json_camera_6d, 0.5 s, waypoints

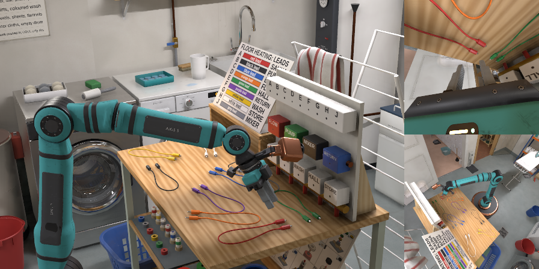R 215 208 1724, 50 85 14, 37 -36 86, 36. Camera 932, -4 -93 -37
{"arm": {"position": [0.215, 0.208, 1.724], "rotation": [-0.784, 0.380, 0.491, 0.367, -0.356, 0.860], "gripper": 0.036}}

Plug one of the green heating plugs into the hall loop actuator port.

{"arm": {"position": [0.323, 0.222, 1.778], "rotation": [-0.441, 0.529, 0.725, 0.711, -0.287, 0.642], "gripper": 0.036}}
